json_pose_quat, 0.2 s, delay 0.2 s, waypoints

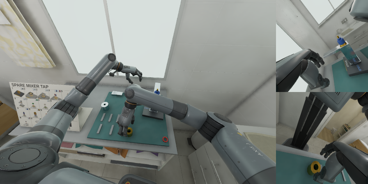R 358 137 90, 0 -1 -100, -96 26 0, 62, tips 17 8 124, 27 86 125, 6 86 124, -13 40 67. L 660 178 205, 13 -32 -94, -35 87 -35, 47, tips 17 -15 124, 26 -78 125, 6 -78 125, -13 -41 66. Base. Head 15 43. Camera 131 21 599, 71 19 -68, 26 -97 0
{"right": {"position": [0.358, 0.137, 0.090], "rotation": [0.002, 0.607, -0.795, 0.002], "gripper": 0.062, "thumb": [0.017, 0.008, 0.124], "index": [0.027, 0.086, 0.125], "middle": [0.006, 0.086, 0.124], "ring": [-0.013, 0.040, 0.067]}, "left": {"position": [0.660, 0.178, 0.205], "rotation": [0.036, -0.187, 0.966, -0.173], "gripper": 0.047, "thumb": [0.017, -0.015, 0.124], "index": [0.026, -0.078, 0.125], "middle": [0.006, -0.078, 0.125], "ring": [-0.013, -0.041, 0.066]}, "base": [0.000, 0.000, 0.000], "head": [0.258, 0.743]}

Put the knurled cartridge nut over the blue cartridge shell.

{"right": {"position": [0.359, 0.136, 0.055], "thumb": [0.017, 0.008, 0.123]}, "left": {"position": [0.660, 0.177, 0.204], "gripper": 0.046, "index": [0.027, -0.078, 0.125], "middle": [0.006, -0.077, 0.124]}}
